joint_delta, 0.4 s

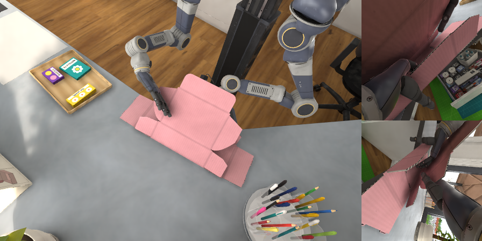R joints 45 9 -45 102 57 -73 -120, 489 -78 827, 75 22 -63, -25 97 3, 31, tips 57 103 74, 28 142 99, 6 155 99, -17 145 98, -40 123 85. L joints -87 -31 33 117 151 63 -116, 374 92 752, 24 -2 -97, -97 8 -24, 96, tips 15 12 123, 21 -105 125, 3 -106 125, -12 -106 121, -28 -103 103. Torso joints 531. Base. Camera 808 282 1554, -45 -26 -86, -65 75 11

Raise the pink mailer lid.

R517436506545445501501499t499501500i504499500m500500500r499500501l500499501 L498503510494520500488500t500499501i500499500m500503501r500500500l500499500 B500500500
